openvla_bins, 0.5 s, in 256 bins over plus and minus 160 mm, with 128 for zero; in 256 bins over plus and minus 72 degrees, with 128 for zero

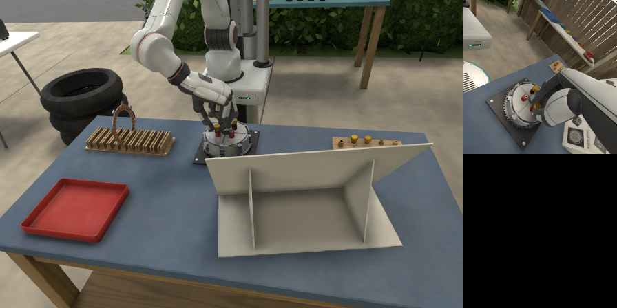R -46 -89 944, 7 77 63, 98 -16 8, 11, tips 22 50 177, 34 82 178, 9 82 177, -15 61 80, -31 60 72. Base. Camera 636, -7 -77 -64

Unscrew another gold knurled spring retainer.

128 128 129 126 116 118 0 127 123 130 128 130 129 129 130 128 128 128 128 128 128 128 128 128 128
